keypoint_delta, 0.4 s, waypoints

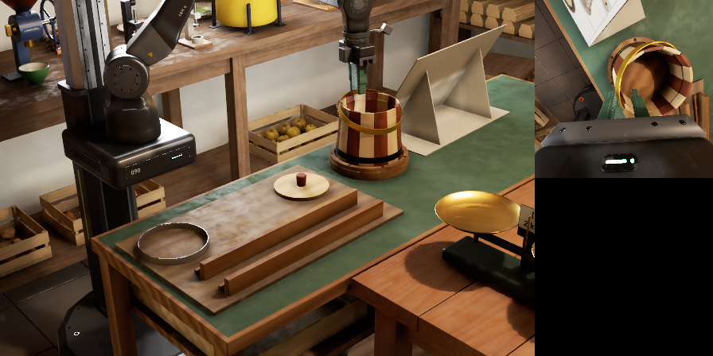R 210 742 1981, 4 100 -8, 40 -9 -91, 27. Base. Camera 936, -2 45 89, 100 4 0

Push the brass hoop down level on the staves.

R499511500502500496498501504 B500500500
